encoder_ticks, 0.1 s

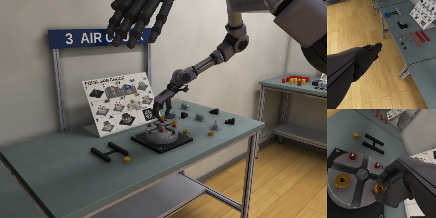R joints -34 29 97 36 -26 -12, 255 -412 952, 0 1 -100, 99 17 0, 19, tips 12 30 124, 22 64 125, 5 63 125, -11 40 60, -27 38 55. L joints 21 46 134 57 -113 81, 447 331 1402, -6 -50 -87, -78 -52 35, 29, tips 55 -104 74, 30 -143 97, 5 -154 102, -20 -144 98, -44 -120 88. Torso joints 768. Base. Camera 556 882 1410, -22 -93 -30, -97 23 1
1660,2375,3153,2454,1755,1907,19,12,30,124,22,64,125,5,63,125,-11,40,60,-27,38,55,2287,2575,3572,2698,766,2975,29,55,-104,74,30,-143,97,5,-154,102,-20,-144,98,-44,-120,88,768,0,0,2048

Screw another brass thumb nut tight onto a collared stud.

1659,2345,3146,2327,1765,2056,4,21,66,108,21,47,118,5,46,117,-11,40,58,-27,38,55,2288,2573,3572,2696,765,2974,29,55,-104,74,31,-143,97,5,-153,102,-20,-144,98,-45,-122,86,768,0,0,2048
